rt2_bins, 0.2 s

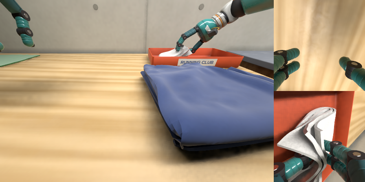R 713 -207 65, 19 72 -67, 1 68 74, 3, tips 0 -13 145, 12 7 148, -12 8 148. L 406 244 133, -5 -8 -100, 99 10 -6, 62, tips 0 40 146, 12 -39 147, -12 -39 147. Base. Head 0 32. Camera 188 0 154, 85 0 -53, 0 -100 0

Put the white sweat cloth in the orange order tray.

0 128 125 125 132 128 128 255 128 128 128 128 128 128 128 128 128 128 128 128 128 128 128 130 128 128 128 128 128 128 128 128 128 128 128 128 128 128
